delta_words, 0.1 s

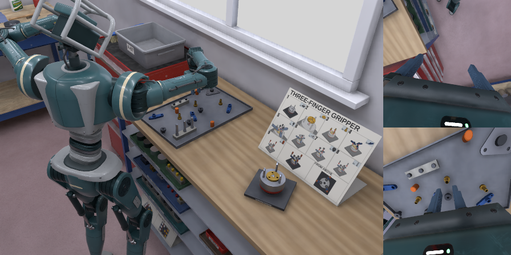R 12 925 1551, 0 100 0, 84 0 54, 26. L -553 737 1523, 0 100 0, -100 0 -7, 110. Base. Camera 1023, -1 60 80, 100 1 0

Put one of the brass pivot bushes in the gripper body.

R left 1 down 28 away 3 tipaway 0 L right 0 B500500500
